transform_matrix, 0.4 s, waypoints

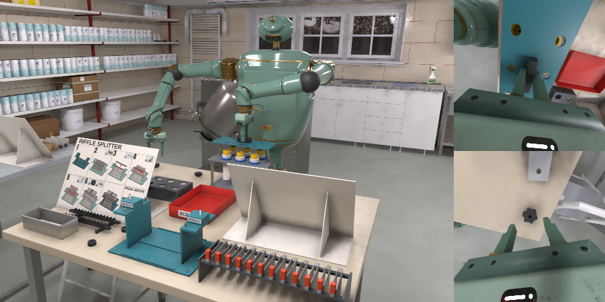R 257 -578 74, 0 0 -100, 46 -89 0, 56. L 332 -41 237, 0 0 -100, 100 -4 0, 16. Base. Camera 1939 570 663, -88 -38 -27, -40 92 1
right matrix: 0.887 0.462 -0.001 0.257 0.462 -0.887 -0.001 -0.578 -0.002 0.001 -1.000 0.074; gripper: 0.056
left matrix: 0.044 0.999 0.005 0.332 0.999 -0.044 0.000 -0.041 0.000 0.005 -1.000 0.237; gripper: 0.016
base: 0.000 0.000 0.000

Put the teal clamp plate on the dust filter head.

right matrix: 0.887 0.462 -0.001 0.257 0.462 -0.887 -0.002 -0.578 -0.002 0.001 -1.000 0.074
left matrix: 0.044 0.999 -0.002 0.331 0.999 -0.044 0.002 -0.042 0.002 -0.002 -1.000 0.234; gripper: 0.000
base: 0.000 0.000 0.001
